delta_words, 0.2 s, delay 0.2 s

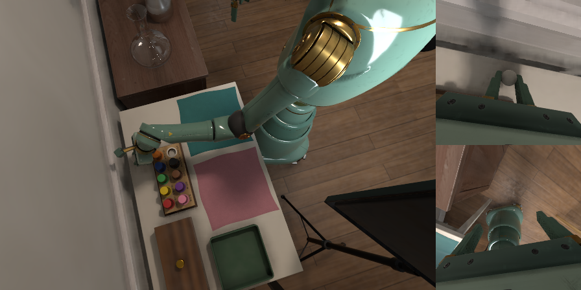R 98 777 819, 0 100 0, 48 0 88, 110. L -306 872 203, -48 87 -14, -28 0 96, 28. Base. Camera 1738, 0 96 28, 100 0 0

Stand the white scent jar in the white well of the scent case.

R right 0 L right 1 up 33 tipaway 0 close 8 B500500500
